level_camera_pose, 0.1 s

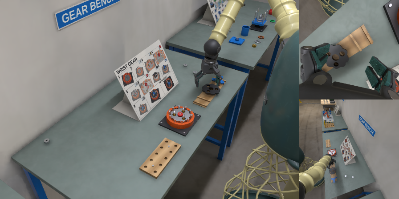R 321 929 1312, 0 100 0, -100 0 -8, 107. Base. Camera 1019, 0 62 78, 100 1 0
R580732578500600500400500492107 B500500500

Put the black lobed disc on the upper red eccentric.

R585733583500600500400500507110
